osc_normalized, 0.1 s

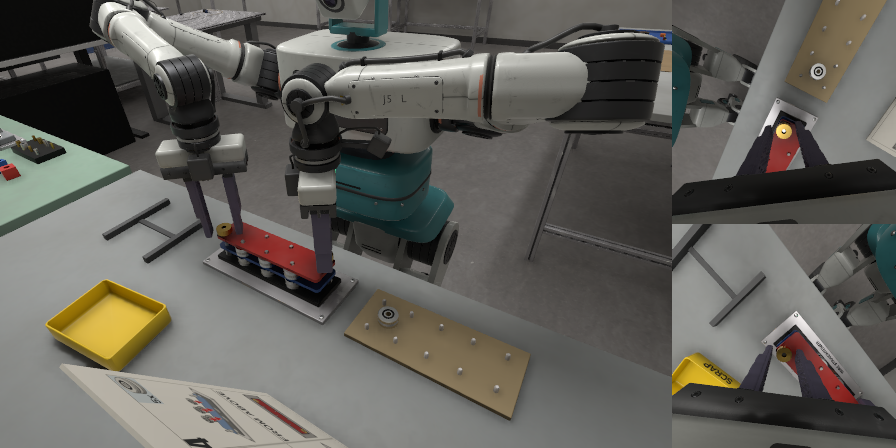R 391 -98 79, 0 0 -100, -64 77 0, 42. L 361 102 79, 0 -1 -100, 83 55 -1, 42. Base. Camera 741 391 492, -66 -46 -60, -54 84 -5

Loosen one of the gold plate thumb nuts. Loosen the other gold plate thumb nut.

[-0.001, 0.002, -0.002, 0.003, 0.001, -0.331, 0.34, -0.003, 0.002, -0.002, -0.005, 0.001, -0.329, 0.34, 0.000, 0.000, 0.000]
